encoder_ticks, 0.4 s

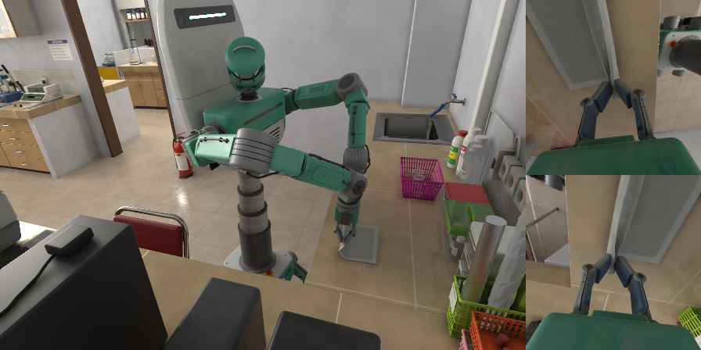R joints 111 27 50 98 -71 -60 -43, 512 -197 72, -3 -1 -100, 98 21 -3, 6. L joints 109 -4 55 82 -61 -59 -6, 479 -43 73, -3 -1 -100, -98 -21 3, 6. Torso joints 306. Base. Camera 761 -1012 766, -49 73 -47, 85 53 -7
3315,2350,2614,3162,1239,1363,1559,6,3285,2001,2675,2987,1355,1381,1980,6,306,0,0,2048

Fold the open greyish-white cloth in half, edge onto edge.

3273,2291,2635,3024,1309,1295,1477,5,3237,2018,2691,2889,1401,1322,1873,6,306,0,0,2048
